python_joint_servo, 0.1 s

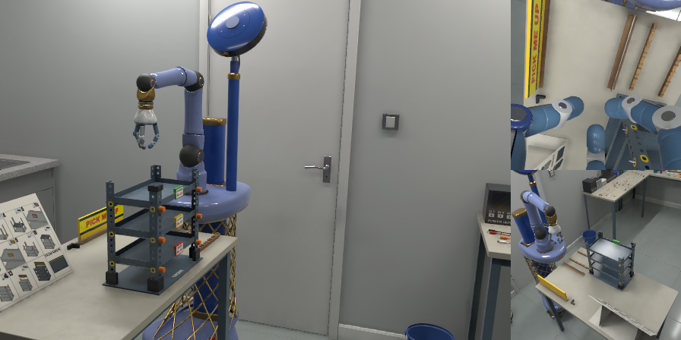R joints 11 -7 2 103 -1 83 -83, 378 -54 386, 0 -2 -100, 27 96 -2, 23, tips 0 -21 145, 16 9 144, -16 9 144. Torso joints 589. Base. Camera 2270 1067 738, -93 -32 -20, -33 94 3
arm.servo_j([0.191, -0.122, 0.033, 1.806, -0.014, 1.450, -1.455])
arm.gripper.move(0.023)
arm.move_thumb(0.000, -0.021, 0.145)
arm.move_index(0.016, 0.009, 0.144)
arm.move_middle(-0.016, 0.009, 0.144)
torso.move(0.589)
base.move(0.000, 0.000, 0.000)

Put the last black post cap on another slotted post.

arm.servo_j([0.209, -0.084, 0.030, 1.790, -0.013, 1.429, -1.316])
arm.gripper.move(0.036)
arm.move_thumb(0.000, -0.026, 0.146)
arm.move_index(0.022, 0.013, 0.147)
arm.move_middle(-0.022, 0.013, 0.147)
